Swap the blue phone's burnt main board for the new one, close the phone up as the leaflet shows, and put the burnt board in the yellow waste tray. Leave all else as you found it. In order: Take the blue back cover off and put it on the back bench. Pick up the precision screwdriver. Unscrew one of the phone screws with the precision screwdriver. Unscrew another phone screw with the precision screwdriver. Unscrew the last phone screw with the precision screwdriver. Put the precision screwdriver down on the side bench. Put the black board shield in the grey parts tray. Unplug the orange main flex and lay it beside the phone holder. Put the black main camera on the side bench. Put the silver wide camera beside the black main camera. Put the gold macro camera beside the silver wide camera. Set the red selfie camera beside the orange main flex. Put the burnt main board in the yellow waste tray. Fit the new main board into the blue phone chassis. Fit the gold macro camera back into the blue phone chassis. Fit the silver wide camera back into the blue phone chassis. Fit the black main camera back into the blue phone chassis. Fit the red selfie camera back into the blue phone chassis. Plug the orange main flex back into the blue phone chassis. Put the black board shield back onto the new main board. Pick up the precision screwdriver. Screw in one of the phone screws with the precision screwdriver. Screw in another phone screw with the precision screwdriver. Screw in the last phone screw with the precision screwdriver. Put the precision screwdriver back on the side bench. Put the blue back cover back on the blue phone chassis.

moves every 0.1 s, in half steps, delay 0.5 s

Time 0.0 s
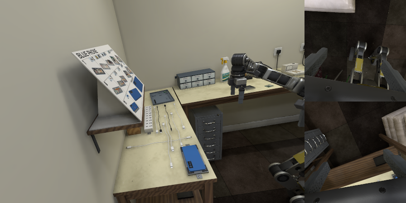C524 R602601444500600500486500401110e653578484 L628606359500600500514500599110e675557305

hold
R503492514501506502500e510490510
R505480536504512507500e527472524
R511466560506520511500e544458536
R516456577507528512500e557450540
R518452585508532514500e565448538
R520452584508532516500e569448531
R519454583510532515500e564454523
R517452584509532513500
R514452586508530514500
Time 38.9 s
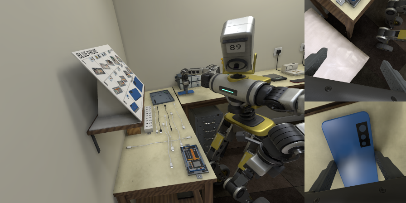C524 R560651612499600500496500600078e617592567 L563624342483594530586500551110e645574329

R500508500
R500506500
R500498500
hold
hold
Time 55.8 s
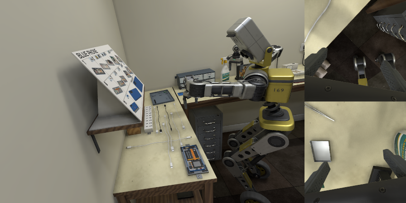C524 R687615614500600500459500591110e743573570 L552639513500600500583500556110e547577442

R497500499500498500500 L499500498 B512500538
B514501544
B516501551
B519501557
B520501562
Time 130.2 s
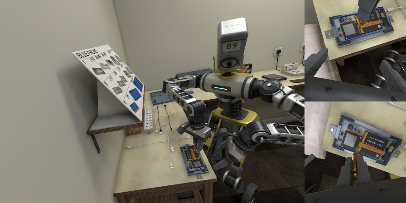C524 R531631386500600499440501580010e512573456 L549638377445579528546500589108e650606353

R500506500500518500500
R500506500500518500500
R500506500500520500500
R500506500500520500500
R500506500500518500500
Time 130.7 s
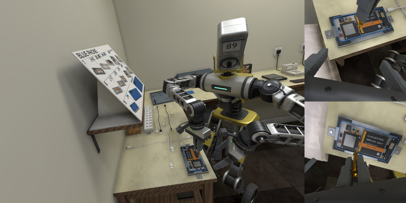C524 R531631386500600499450501587010e512572456 L549638377445579528546500589108e650606353

R500506500500518500500
R500506500500518500500
R500506500502514499500
R500504500
R500504500500502500500
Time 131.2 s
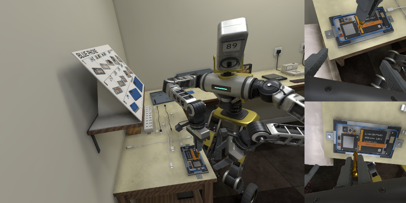C524 R531631386500600499466501594010e512572456 L549638377445579528546500589108e650606353

R500502500
hold
R498500501
hold
R498500501
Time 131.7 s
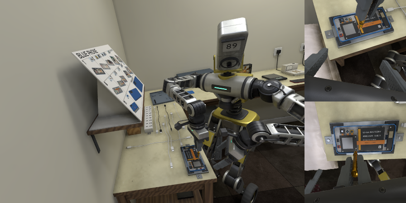C524 R531631386500600499477501597010e512571456 L549638377445579528546500589108e650606353

hold
hold
hold
hold
hold
R500504500
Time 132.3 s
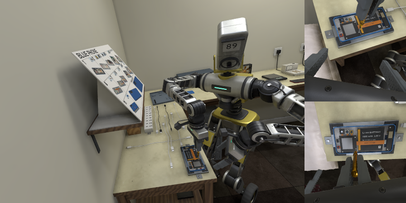C524 R531631387499600499478501597010e512571456 L549638377445579528546500589108e650606353

R500506500
R500508500
R500508500500496500500
R500508500500488500500
R500506500500482500500
R500506500500482500500
R500506500500482500500
R500506500500482500500
R500506500500482500500
R500506500500480500500
R499506498502480499500
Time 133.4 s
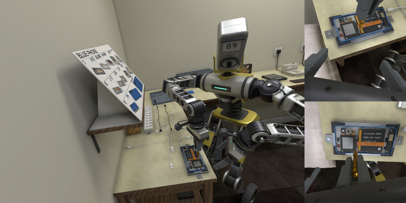C524 R531631386499600499467501594010e512572456 L549638377445579528546500589108e650606353

R499506498502482499500
R500506500500482500500
R500506500500482500500
R500504500500486500500
R501504502500492500500
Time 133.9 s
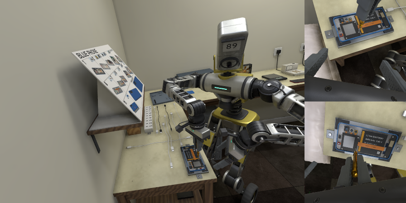C524 R531631386500600499450501586010e512572456 L549638377445579528546500589108e650606353

hold
R500502500
R500500500
R499500503
hold
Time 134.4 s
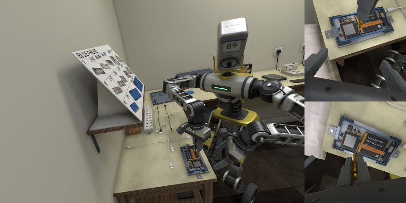C524 R531631386500600499440501580010e512573456 L549638377445579528546500589108e650606353

R499500503
hold
hold
hold
hold
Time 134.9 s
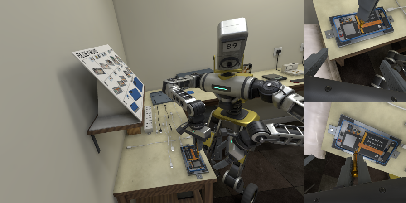C524 R531631387500600499440501580010e512573457 L549638377445579528546500589108e650606353

hold
R500502500
R500504500
R500506500
R500508500500504500500
R500508500500512500500
R500506500500518500500
R500506500500518500500
R500506500500518500500
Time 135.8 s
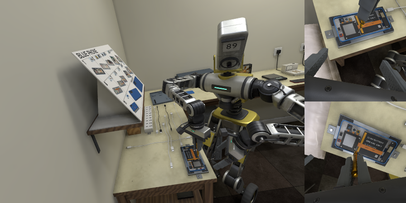C524 R531631387500600499440501580010e511573457 L549638377445579528546500589108e650606353

R500506500500518500500
R500506500500518500500
R499506498502518499500
R499506498502518499500
R500506500500518500500
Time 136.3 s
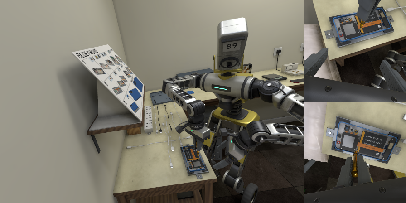C524 R531631387500600499452501588010e511572457 L549638377445579528546500589108e650606353

R502506499500520500500
R502506499500520500500
R500500500500492500500
hold
hold
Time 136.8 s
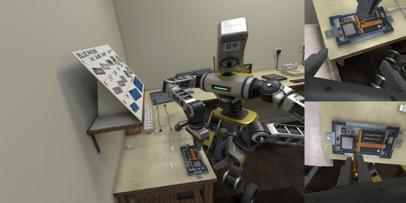C524 R531631387499600499467501595010e512572456 L549638377445579528546500589108e650606353

hold
hold
hold
hold
R500502500
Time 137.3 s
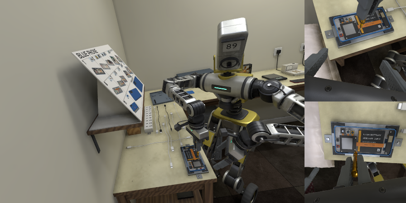C524 R531631387499600499468500595010e512572456 L549638377445579528546500589108e650606353

hold
R500502500500496500500
R500502500500492500500
R500502500500490500500
R500502500500490500500
R500502500500488500500
R500500500500488500500
R500500500500490500500
R500500500500490500500
R500502500500488500500
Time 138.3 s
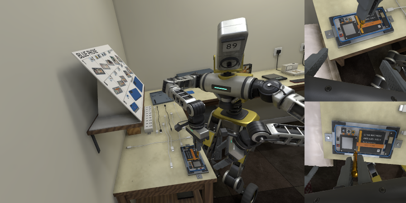C524 R531631387499600499462500593010e512572457 L549638377445579528546500589108e650606353

R500502500500488500500
R500500500500488500500
R500500500500488500500
R500502500500490500500
R500502500500490500500
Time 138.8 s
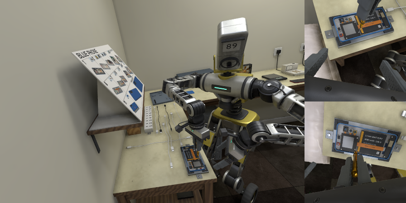C524 R531631387499600499453501588010e512572457 L549638377445579528546500589108e650606353

R500502500500488500500
R500500500500488500500
R500500500500490500500
R500502500500490500500
R500502500500488500500
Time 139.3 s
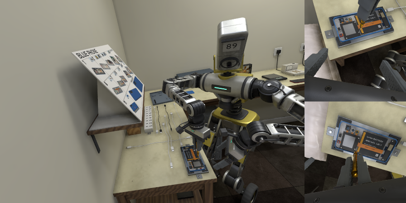C524 R531631387500600499443501582010e511573457 L549638377445579528546500589108e650606353

R500502500500488500500
R500502500500490500500
R500500500500490500500
R500500500500488500500
R500502500500488500500
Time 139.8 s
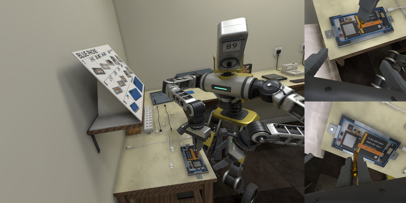C524 R531631387500600499435501576010e511573457 L549638377445579528546500589108e650606353

R500502500500490500500
R500500500500490500500
R499500498502488499500
R500502500500488500500
R500502500500490500500
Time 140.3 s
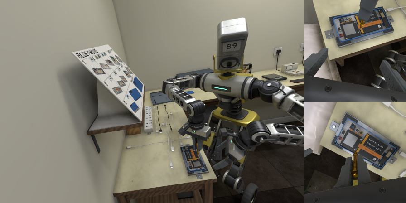C524 R531631387500600499426501568010e511573457 L549638377445579528546500589108e650606353

R500500500500490500500
R500500500500488500500
R500502500500488500500
R500500500500490500500
R500500500500490500500
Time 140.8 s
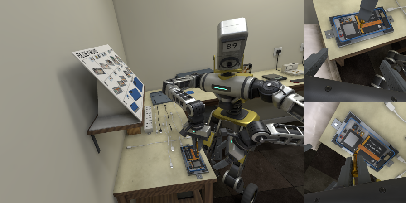C524 R531631387500600499420500560010e511574457 L549638377445579528546500589108e650606353

R500502500500488500500
R500502500500488500500
R500502500500488500500
R500500500500488500500
R500500500500490500500
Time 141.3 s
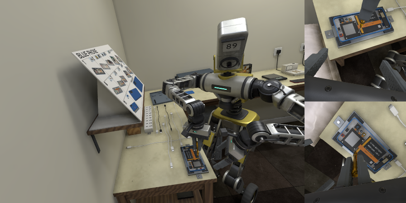C524 R531631387500600499414500551010e511574457 L549638377445579528546500589108e650606353

R500502500500490500500
R500502500500488500500
R500500500500488500500
R500500500500490500500
R500500500500490500500
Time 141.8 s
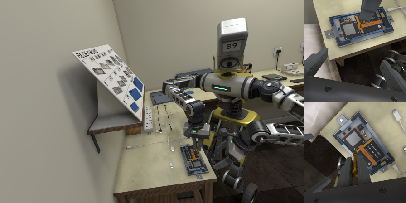C524 R531631387500600499409500541010e511574457 L549638377445579528546500589108e650606353

R500502500500488500500
R500502500500488500500
R500502500500490500500
R500502500500490500500
R500500500500488500500
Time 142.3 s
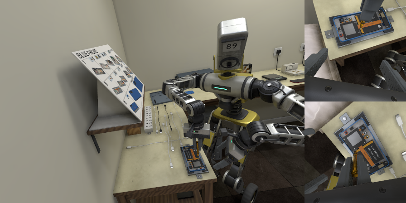C524 R531631387500600499405500531010e511574457 L549638377445579528546500589108e650606353

R500500500500488500500
R500502500500490500500
R500502500500490500500
R500500500500488500500
R500500500500488500500
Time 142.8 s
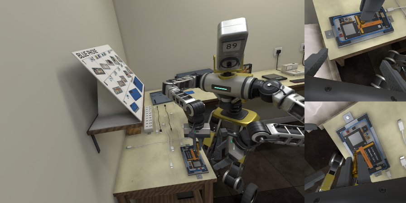C524 R531631387500600499402500520010e511575457 L549638377445579528546500589108e650606353

R500500500500490500500
R500502500500490500500
R500502500500488500500
R500502500500488500500
R500500500500490500500
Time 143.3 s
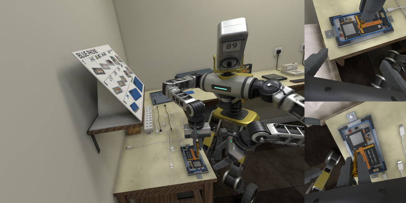C524 R531631387500600499400500509010e511575457 L549638377445579528546500589108e650606353

R498502501500490500500
R500502500500488500500
R500500500500488500500
R500500500500490500500
R500502500500490500500
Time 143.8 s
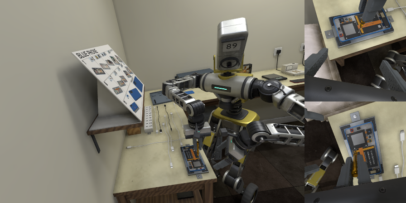C524 R531631387500600499400500498010e511575457 L549638377445579528546500589108e650606353

R500502500500488500500
R498502501500488500500
R497502499502490499500
R499500498500490500500
R499502498500488500500
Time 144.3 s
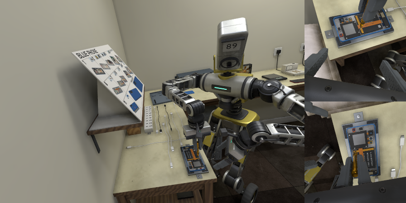C524 R531631387501600499401501488010e511576457 L549638377445579528546500589108e650606353

R500502500500488500500
R500500500500490500500
R500500500500490500500
R500500500500488500500
R500500500500488500500
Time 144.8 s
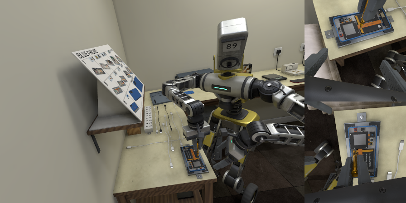C524 R531631387501600499403501477010e511576457 L549638377445579528546500589108e650606353

R500502500500488500500
R500502500500490500500
R500502500500492500500
hold
hold
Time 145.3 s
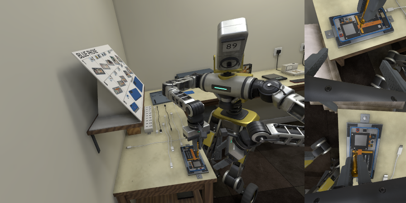C524 R531631387501600499406501466010e511576457 L549638377445579528546500589108e650606353

hold
hold
R500504500
hold
R500506500
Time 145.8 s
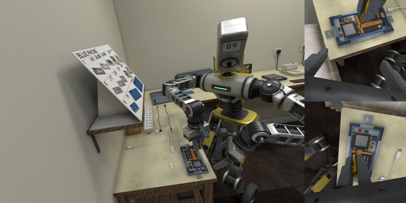C524 R531631387501600499409501460010e511576457 L549638377445579528546500589108e650606353

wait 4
R500504500
hold
hold
R500506500
hold
R500508500
hold
R500510500500498500500
R500510500500486500500
R500510500500474500500
R500510500500468500500
R498510501500466500500
R497510499502466499500
R497508499502466499500
R501510502500468500500
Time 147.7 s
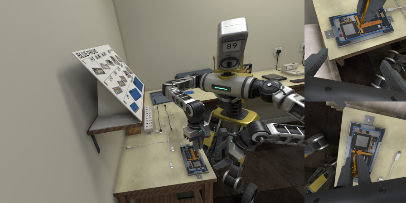C524 R531631387501600499415500448010e511577457 L549638377445579528546500589108e650606353

R500510500500468500500
R501510502500466500500
R499510503500466500500
R499510503500466500500
R498510501502466499500
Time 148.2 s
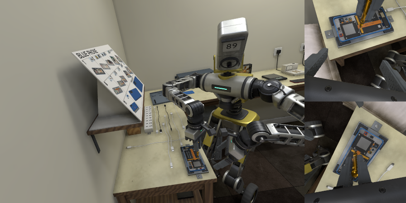C524 R531631387502600499433501426010e511577456 L549638377445579528546500589108e650606353

R500510500503466501500
R500510500501468502500
R498510501500468500500
R497510499502466499500
R497510499502466499500
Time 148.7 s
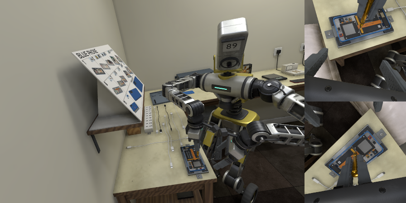C524 R531631387502600499460500408010e510578457 L549638377445579528546500589108e650606353

R500510500500466500500
R500510500500468500500
R500510500500468500500
R500508500500466500500
R500510500500466500500
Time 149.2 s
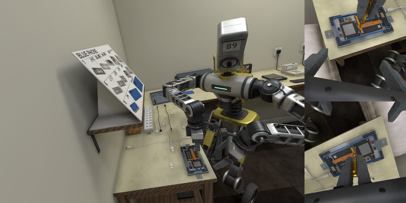C524 R531631387502600501491501400010e511578456 L549638377445579528546500589108e650606353

R500510500500466500500
R500510500500466500500
R500510500500466500500
R500510500500466500500
R500508500500466500500
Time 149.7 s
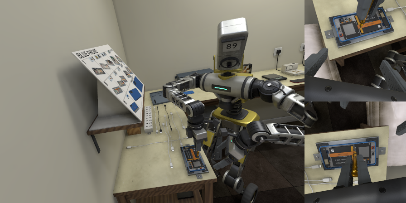C524 R531631387501600501523500403010e511579456 L549638377445579528546500589108e650606353

R500510500500468500500
R500510500500468500500
R500510500500466500500
R498510501500466500500
R500510500500466500500
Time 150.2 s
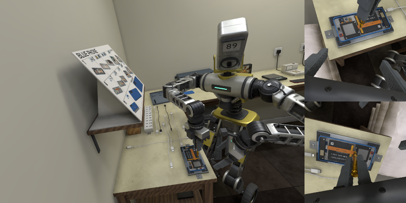C524 R531631387501600501553500415010e511579456 L549638377445579528546500589108e650606353

R500510500500466500500
R500510500500466500500
R500510500500468500500
R500508500500470500500
R500500500
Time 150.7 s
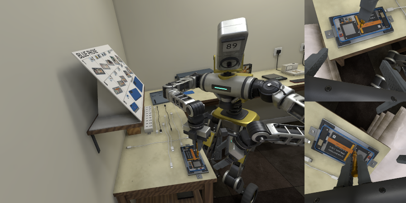C524 R531631387501600501576500436010e511579456 L549638377445579528546500589108e650606353

R500498500500500500500
R500498500500508500500
R500498500500510500500
R500498500
R500498500
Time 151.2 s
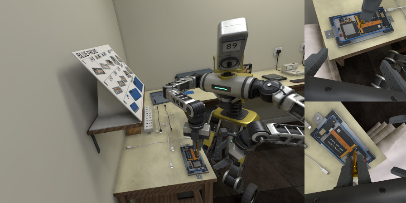C524 R531631387500600501591500458010e511580456 L549638377445579528546500589108e650606353

R500496500
R500496500
hold
hold
R500500500500514500500e499512498
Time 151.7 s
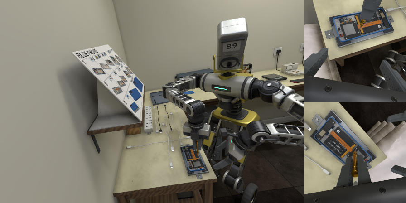C524 R531630387500600501588500453010e511579456 L549638377445579528546500589108e650606353

R500500500500530500500
R499502498500534500500
R501500497501534502500
R500500500500534500500
R501500502500534500500
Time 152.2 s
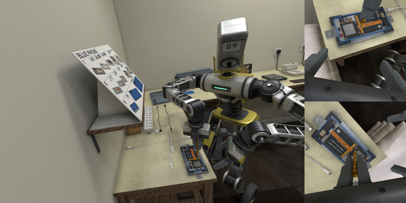C524 R531630387500600501586500449010e511580456 L549638377445579528546500589108e650606353

R500500500500534500500
R502500499500534500500
R502500499500534500500
R500500500500534500500
R500500500500534500500
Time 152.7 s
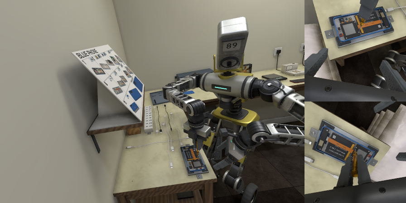C524 R531630387501600501564501423010e511580456 L549638377445579528546500589108e650605353

R500500500498536501500
R502500499499534503500
R502500499501534502500
R500500500500534500500
R500500500500534500500
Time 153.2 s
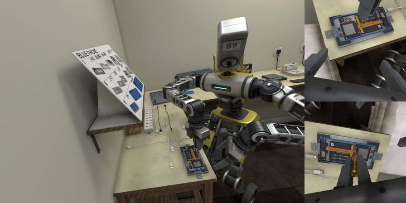C524 R531630387501600501536501407010e511580456 L549638377445579528546500589108e650605353

R500500500500534500500
R502502499500534500500
R501500497500534500500
R500500500500534500500
R500500500500534500500
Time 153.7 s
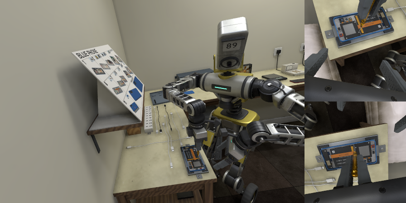C524 R531630387500600501502501400010e511580456 L549638377445579528546500589108e650605353

R500502500500532500500
R502500499500520500500
hold
R500500500
hold
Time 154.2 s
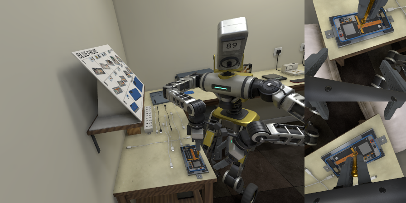C524 R531630387500600501469501405010e511580455 L549638377445579528546500589108e650605353

hold
R500502500
hold
R500502500
R499502498
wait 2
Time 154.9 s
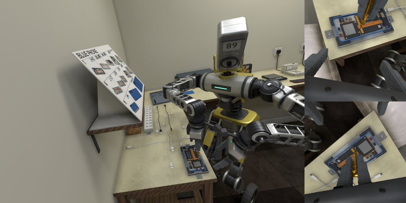C524 R532630386500600501461501408010e511580455 L549638377445579528546500589108e650605353

hold
R503500501
hold
R502500499
hold
hold
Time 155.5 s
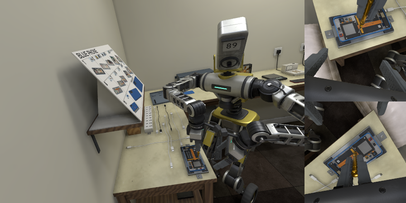C524 R531631386500600501461501408010e511580455 L549638377445579528546500589108e650605353

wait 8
R497500499
hold
hold
hold
R502502499
hold
